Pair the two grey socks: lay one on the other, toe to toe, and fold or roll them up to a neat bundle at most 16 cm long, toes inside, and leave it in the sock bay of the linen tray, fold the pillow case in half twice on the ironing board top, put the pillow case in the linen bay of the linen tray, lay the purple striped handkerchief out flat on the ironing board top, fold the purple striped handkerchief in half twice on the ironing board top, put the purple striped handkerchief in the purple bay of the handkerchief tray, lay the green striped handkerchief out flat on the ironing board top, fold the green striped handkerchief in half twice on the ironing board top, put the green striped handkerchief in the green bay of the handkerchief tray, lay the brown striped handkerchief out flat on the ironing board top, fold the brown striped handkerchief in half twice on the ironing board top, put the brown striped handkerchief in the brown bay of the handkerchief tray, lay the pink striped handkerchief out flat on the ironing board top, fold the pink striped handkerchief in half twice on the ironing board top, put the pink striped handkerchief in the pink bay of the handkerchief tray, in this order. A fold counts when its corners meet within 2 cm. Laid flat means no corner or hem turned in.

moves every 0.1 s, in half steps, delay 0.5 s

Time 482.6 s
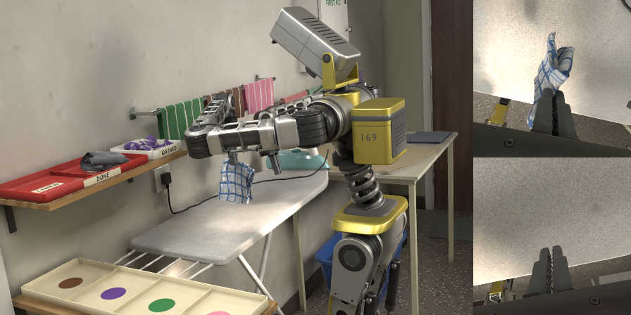C514 R525639742518598488554501584004e585574765 L486612691506599512542486590003e467574615

hold
hold
hold
hold
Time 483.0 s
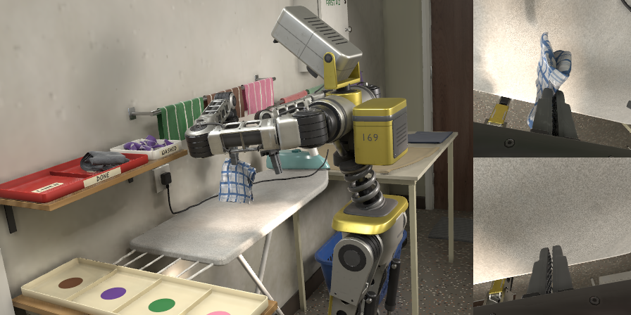C514 R526639742517598488554501584004e586574764 L487612690506599512542486590003e468574615

hold
hold
hold
hold
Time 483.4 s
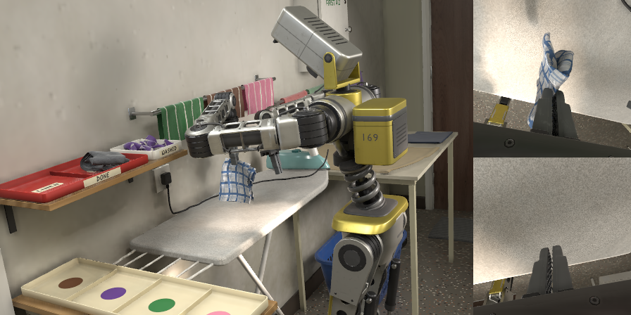C514 R526639742517598488554501584004e586574764 L487612690506599512542486590003e468574615

hold
E507496
E528481
E560460
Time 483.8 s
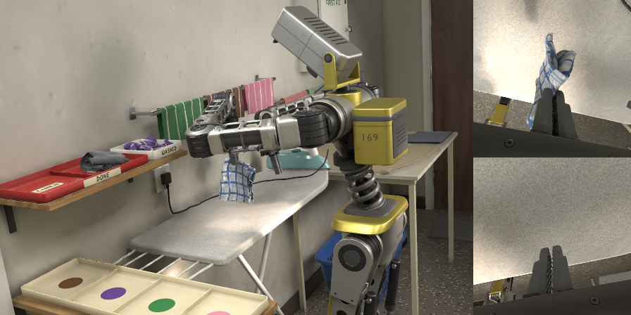C514 R526639742517598488554501584004e586574764 L487612690506599512542486590003e468574615

E592438
E616422
E624416
E617422
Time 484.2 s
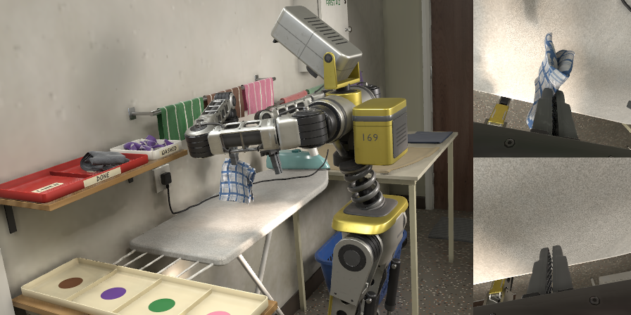C514 R526639742517598488554501584004e586574764 L487612690506599512542486590003e468574615

E593438
E558461
hold
hold
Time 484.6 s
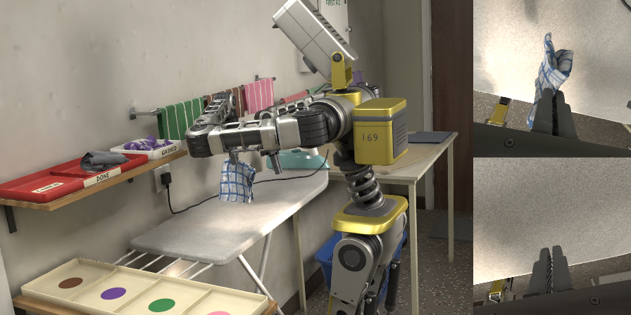C514 R526639742517598488554501584004e586574764 L487612690506599512542486590003e468574615

hold
hold
hold
hold
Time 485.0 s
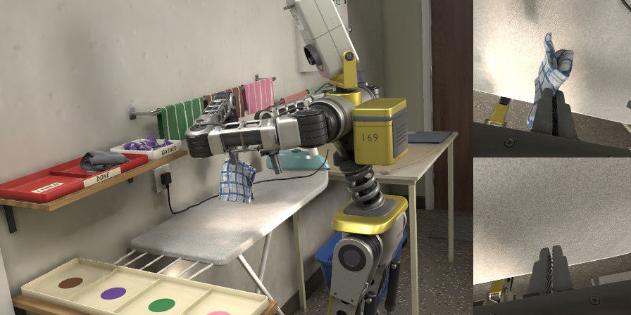C514 R526639742517598488554501584004e586574764 L487612690506599512542486590003e468574615

L500484488504494499500
L500466474508486499500
L500452458512482498500
L500442445514478498500
L498436443515474496500
L498436445515474496500
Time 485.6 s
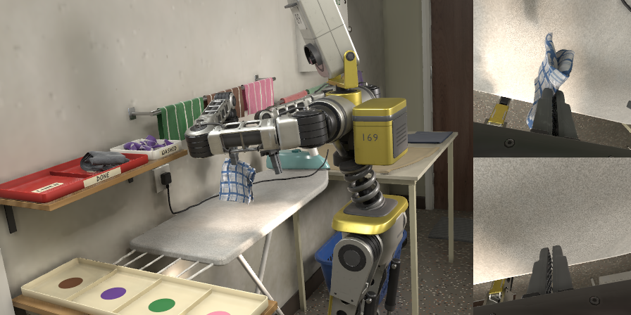C514 R526639742517598488554501584004e586574764 L487612690506599513541486590003e468574613

L496440447514474498500
L492442444514474498500
L488442444517476496500
L484444443517476496500
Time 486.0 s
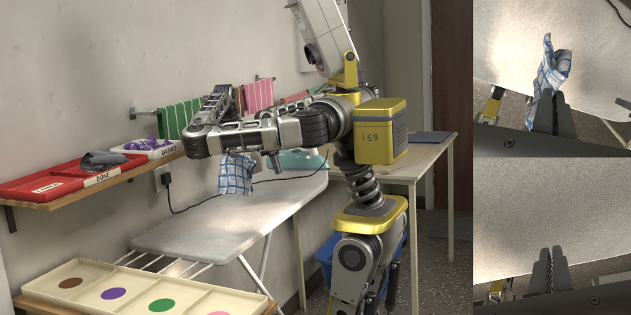C514 R526639742517598488554501584004e586574764 L487600680504597524527476593003e466571600

L480448444515474496500
L476450446514474498500
L470452445516474502500
L466452444516476504500
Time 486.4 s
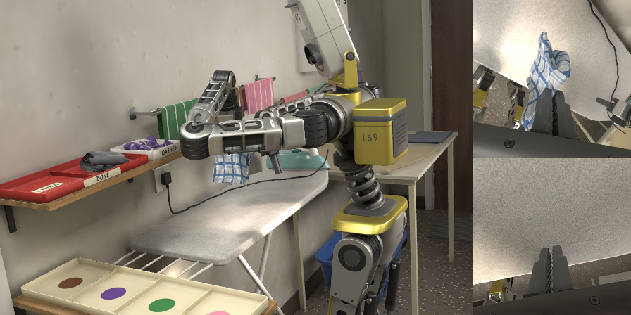C514 R526639742517598488554501584004e586574764 L486587667500593536508465593003e467567584

L464454440515476506500
L465456436515476508500
L465454436515476508500
L465452436515476506500
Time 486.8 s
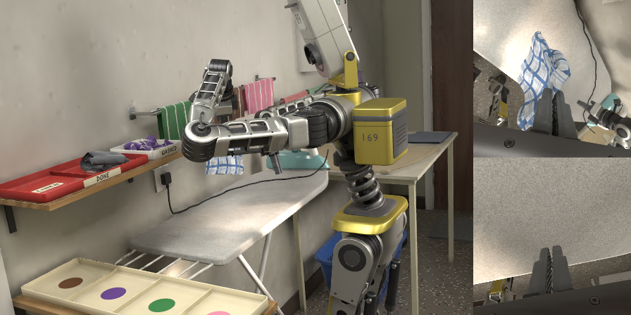C514 R526639742517598488554501584004e586574764 L481575655493588546489453588003e472565568

L465452436515476506500
L465452436515476508500
L459456433515476508500
L456460431517476509500
